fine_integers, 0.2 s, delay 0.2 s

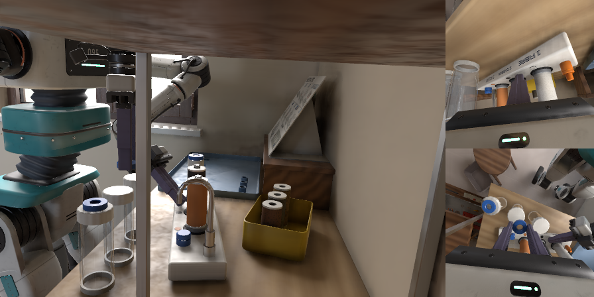R 379 -233 206, 0 0 -100, -34 94 0, 39. L 416 -32 57, 76 -24 -61, 30 95 0, 0. Base. Camera 707 -806 381, -23 95 -21, 97 24 5
37906,-23259,20647,-5343,30945,-38,3902,41600,-3182,5680,3355,22025,-1720,0,0,0,0

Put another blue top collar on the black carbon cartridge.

41505,-16843,20684,-5346,30950,-10,3433,41605,-3079,5406,3360,22126,-1691,0,0,0,3
